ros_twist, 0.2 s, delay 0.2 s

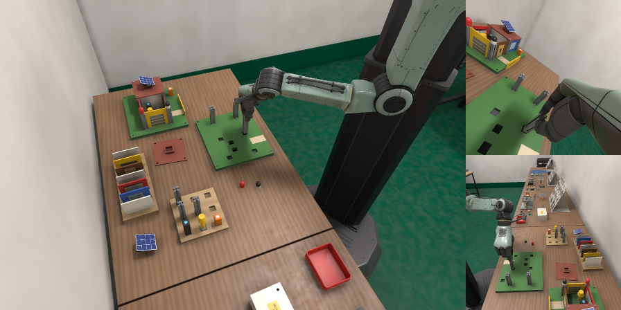R 199 -404 912, -1 -2 -100, -56 -83 2, 4, tips 19 40 148, 21 71 150, 8 54 75, -13 52 67. Base. Camera 914 95 1675, -52 -41 -75, -63 78 1

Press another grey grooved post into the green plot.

twist: {linear: {x: -0.004, y: -0.004, z: -0.019}, angular: {x: -0.03, y: -0.03, z: -0.07}}
gripper: {position: 0.000}
thumb: {thumb_x: 0.000, thumb_y: 0.000, thumb_z: 0.000}
index: {index_x: 0.000, index_y: 0.000, index_z: 0.000}
middle: {middle_x: 0.000, middle_y: 0.000, middle_z: 0.000}
ring: {ring_x: 0.000, ring_y: 0.000, ring_z: 0.000}
cmd_vel: {linear: {x: 0.000, y: 0.000}, angular: {z: 0.00}}
